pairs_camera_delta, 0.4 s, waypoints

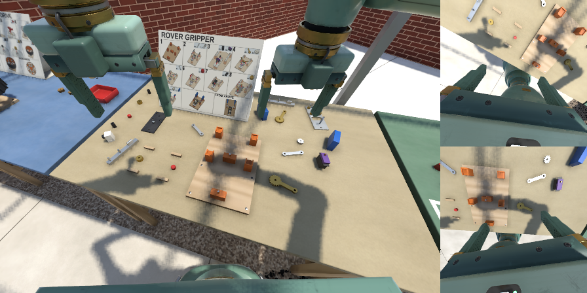R 150 -79 344, 0 62 78, 100 -2 1, 110. L -150 -65 270, 0 62 78, 100 -2 1, 110. Base. Camera 469, 0 -62 -78

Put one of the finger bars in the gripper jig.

R: position x=+0 y=+20 z=+27 rotation rx=+0.0 ry=+0.0 rz=+0.0 | L: position x=+0 y=+21 z=+27 rotation rx=+0.1 ry=+0.0 rz=+0.0 | base forward=+0 left=+0 turn_left=+0.0
